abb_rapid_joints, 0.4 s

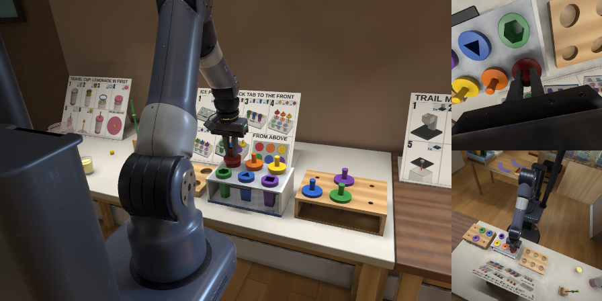R joints -9 41 90 -1 45 9, 527 69 135, 9 0 -100, 0 100 0, 15. Torso joints 547. Base. Camera -326 -326 596, 81 39 -43, 41 -91 -6
MoveAbsJ [-8.6,40.6,89.6,-0.9,44.8,9.2], vmax, fine, tool0;
g_MoveTo 14.9;
Set_torso [546.8];
Set_base [0.0,0.0,0.0];

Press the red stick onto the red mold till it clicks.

MoveAbsJ [-8.6,41.2,89.4,-0.9,44.5,9.2], vmax, fine, tool0;
g_MoveTo 6.9;
